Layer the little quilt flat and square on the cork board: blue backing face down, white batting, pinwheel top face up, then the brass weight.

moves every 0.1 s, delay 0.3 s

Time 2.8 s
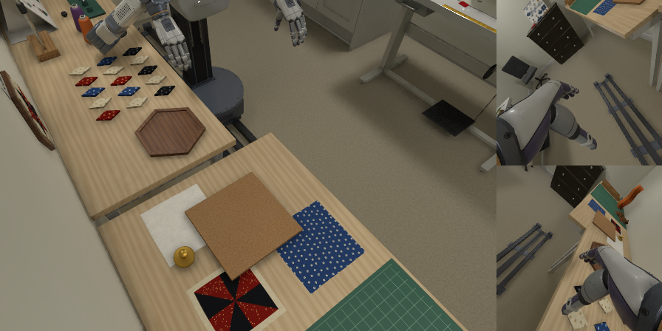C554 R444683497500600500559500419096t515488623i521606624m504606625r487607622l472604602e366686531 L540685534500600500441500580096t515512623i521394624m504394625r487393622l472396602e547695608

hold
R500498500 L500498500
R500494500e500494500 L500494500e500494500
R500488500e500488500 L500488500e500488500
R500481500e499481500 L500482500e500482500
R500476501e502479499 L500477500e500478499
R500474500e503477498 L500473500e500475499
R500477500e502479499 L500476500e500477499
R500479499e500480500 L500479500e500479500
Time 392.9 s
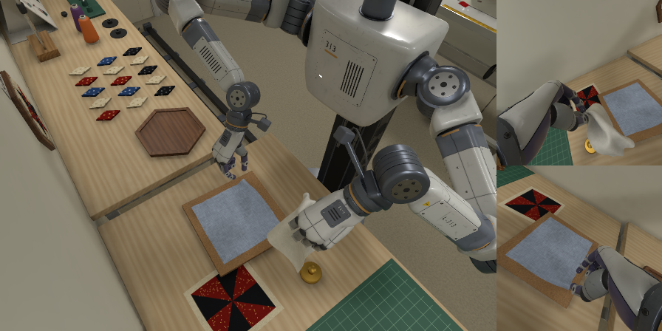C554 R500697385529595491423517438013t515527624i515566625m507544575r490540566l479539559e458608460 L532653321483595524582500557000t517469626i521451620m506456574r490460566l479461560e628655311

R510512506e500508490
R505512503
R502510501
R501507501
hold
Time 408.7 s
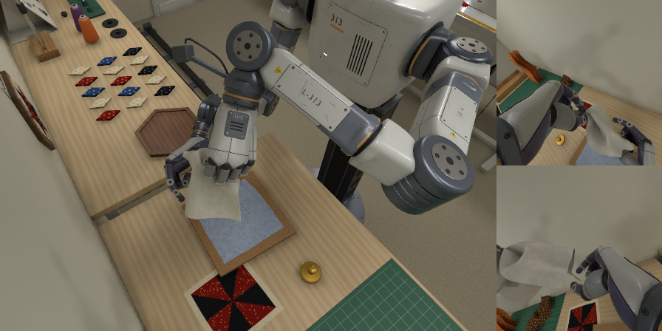C554 R474654339527522406405490470008t515531624i515564625m507544575r490540566l479539559e517691454 L489623332470595500501500600000t515468626i521451620m506456574r490460566l479461560e571604318

Ri501496500
Rt500504500i501496500
Rt500504500i501496500
Rt500504500i500496500
Rt500504500i500496500
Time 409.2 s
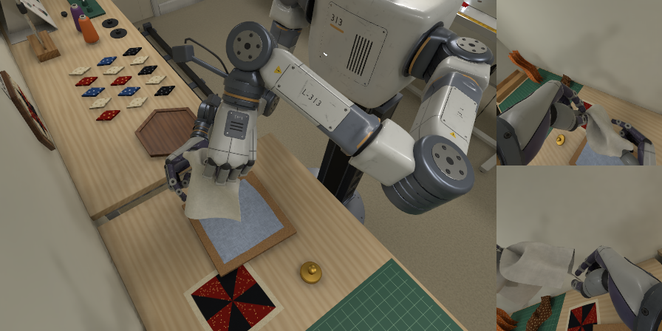C554 R474654339527522406405490470000t515536624i516558625m507544575r490540566l479539559e516691454 L489623332470595500501500600000t515468626i521451620m506456574r490460566l479461560e571604318

Rt500504500i500496500
Rt500505500i501495499
Rt500507500i501494499
Rt500508499i501493498
Rt500507497m500500499
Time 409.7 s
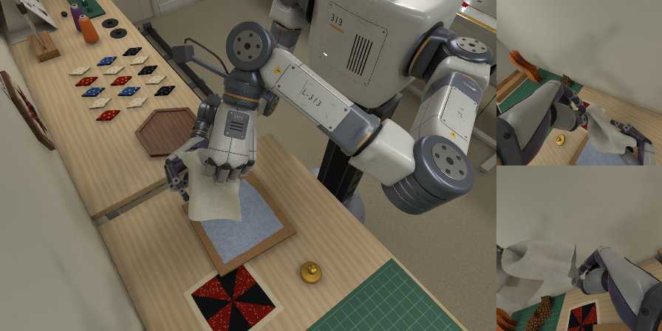C554 R474654339527522406405490470000t515539625i516555626m507544575r490540566l479539559e516691454 L489623332470595500501500600000t515468626i521451620m506456574r490460566l479461560e571604318

Rt501514495i502485495m500500497r500500498l500501498
Rt502520493i504480492r500500497l501500497
Rm500500497r500500497l501501497
Rm500500497r500500497l501501498
Rm500500497r500500497l500500498
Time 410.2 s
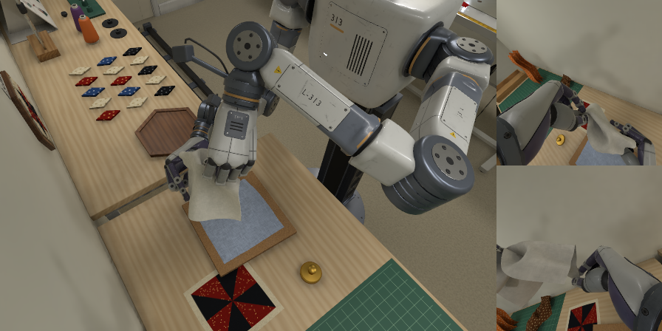C554 R474654339527522406405490470000t515540626i516554626m507544572r490540563l479539557e517691454 L489623332470595500501500600000t515468626i521451620m506456574r490460566l479461560e571604318

Rm500500497r500500497l500500498
Rm500500497r500500497l500500498
Rm500500497r500501497l500501498
Rm500500497l500501498
Rm500500497r500501498l500501498
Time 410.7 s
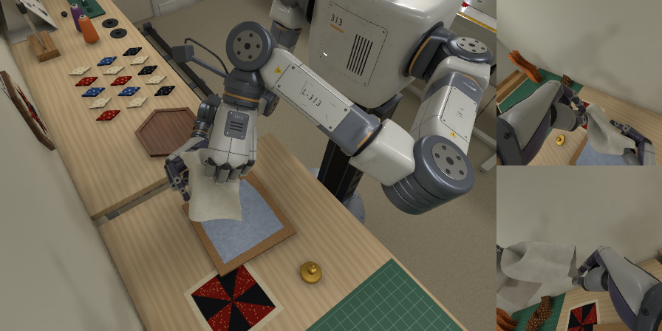C554 R474654339527522406405490470000t515541626i516554626m507544567r490540559l479540554e517691454 L489623332470595500501500600000t515468626i521451620m506456574r490460566l479461560e571604318

Rm500501498
Rm500501498r499501499l500501499
hold
Rr500502499
hold
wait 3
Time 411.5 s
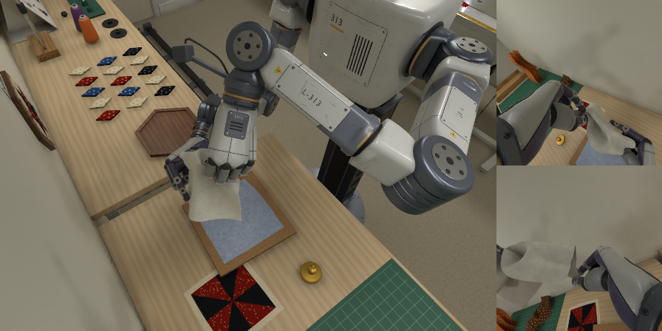C554 R474654339527522406405490470000t515541626i516554626m507545563r490543556l478542551e517691454 L489623332470595500501500600000t515468626i521451620m506456574r490460566l479461560e571604318

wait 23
R500498501502499500500 L501501499500502500500
R499497502503498500500 L502501498500504500500e508495496
R498494504506497501500 L503502497500507500500
R498494505508496502500e473492505 L504503497500509500500e516493492
R498492505509496503500e467489507 L504504497500510501500
R498493505509496503500 L504503496500509501500
R499492505508495502500e468486505 L504504497501510501500
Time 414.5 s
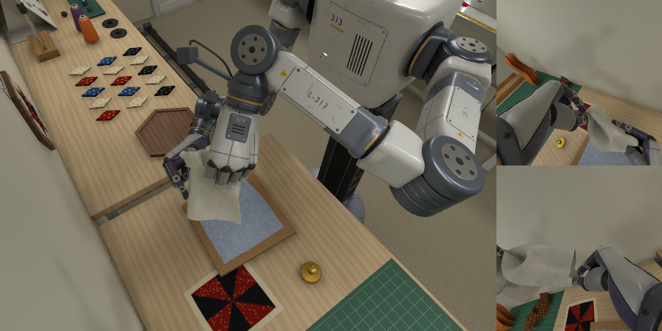C554 R474652341531530410407491465000t515541626i516554626m507545563r490543556l478542551e511690454 L490624331470595503511500599000t515468626i521451620m506456574r490460566l479461560e575603316

R500492505509495502500e468485506 L505504496501510501500
R499492505509495503500e467482506 L505504496500510501500
R500491505509496503500e471482504 L505504496500509502500
R499491505508496503500 L504505497500510502500
R500491505508495503500 L504505497501510502500
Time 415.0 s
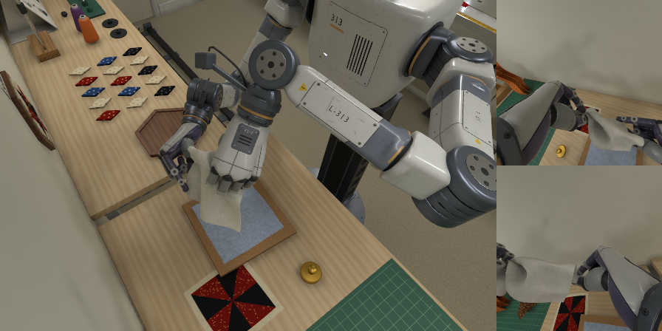C554 R473649343535543417410492458000t515541626i516554626m507545563r490543556l478542551e495683457 L492626330470595508525500597000t516469626i521451620m506456574r490460566l479461560e583605313

R501492505508495503500 L504505496501510501500
R501491505509495503500 L505506496501509502500
R501490505509495504500 L505507497501510502500
R501490504508495504500 L506507497502510503500e517514495
R502490505508496504500 L505507496502510503500
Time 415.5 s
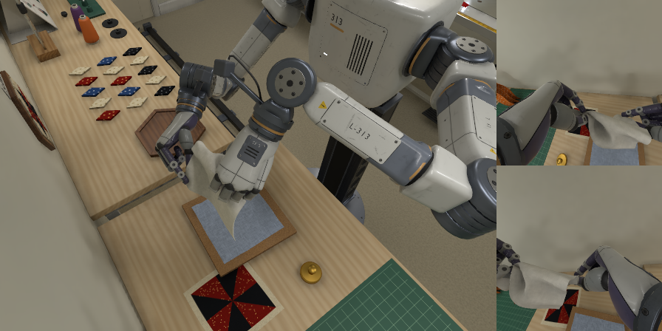C554 R474645346539557428414494450000t515541626i516554626m507545563r490543556l478542551e485675457 L494629328469594514542500591000t516469626i521451620m506456574r490460566l479461560e591609310

R503489505508496503500 L505507496502509503500
R503488505509496504500 L504507496502509503500
R504489504509495504500 L504507498502509502500
R504489503508496505500 L504507498502509502500
R504489501508496504500 L503507499501510502500
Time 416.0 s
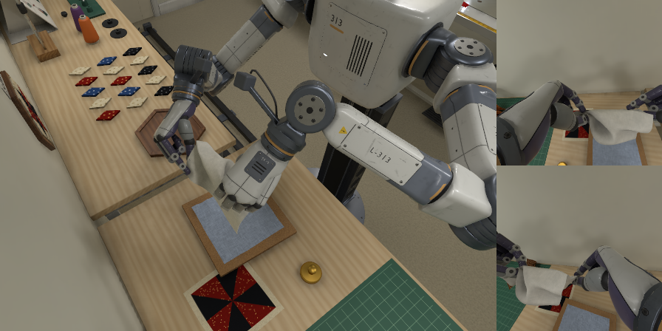C554 R475641349539568438417496444000t515541626i516554626m507545563r490543556l478542551e477667454 L496632327467592522555500584000t517469626i521451620m506456574r490460566l479461560e599614308

R504490501508496504500 L503508498501510502500
R504490500508496505500 L503507498502509502500
R504490501508496505500 L503508498502509502500
R505490500508496505500e496483487 L503508499502509502500
R505490500508496505500 L503508498502509502500
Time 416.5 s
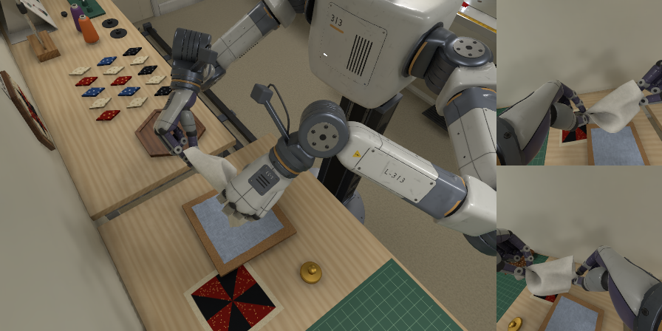C554 R476636350537579450422498438000t515541626i516554626m507545563r490543556l478542551e472658449 L498635326469590529568500574000t517469626i521451620m506456574r490460566l479461560e606618307

R506490499508496506500 L502508498502509502500
R506491499507497505500 L502508499502508502500
R505491500506498504500 L501507499502507502500
R503493500504498503500 L500505499501505501500
R502495500503498503500e495488498 L500504500501504501500
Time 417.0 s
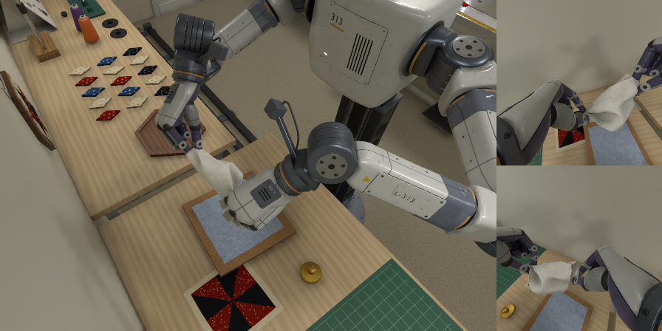C554 R479632351532587464426500433000t515541626i516554626m507545563r490543556l478542551e470649443 L499639326471588537578500563000t517469626i521452620m506456574r490460566l479461560e611621307

hold
R500499500 L500501500500501500500
hold
hold
hold
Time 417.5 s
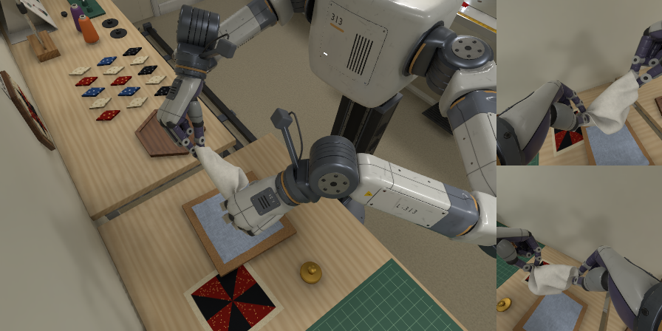C554 R480630351530590468427500431000t515541626i516554626m507545563r490543556l478542551e468645441 L499641326472588539582500558000t517469626i521452620m506456574r490460566l479461560e612623307

hold
hold
hold
hold
hold
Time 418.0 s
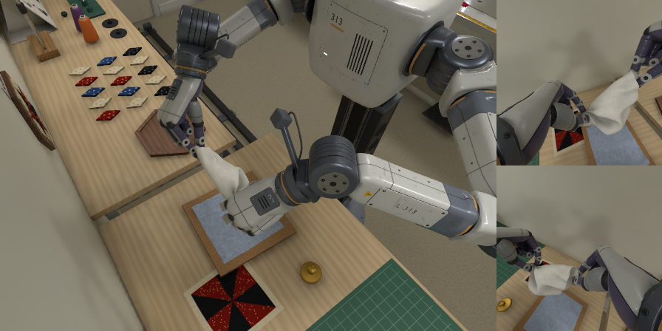C554 R480630351530590468427500431000t515541626i516554626m507545563r490543556l478542551e468645441 L499641326472588539582500558000t517469626i521452620m506456574r490460566l479461560e612623307

L499503501t497509497i492476505
L498506503t497518497i492462505
L498508504t497518498
L497507504t499509500i498490500
Lt501501501i501504500
hold
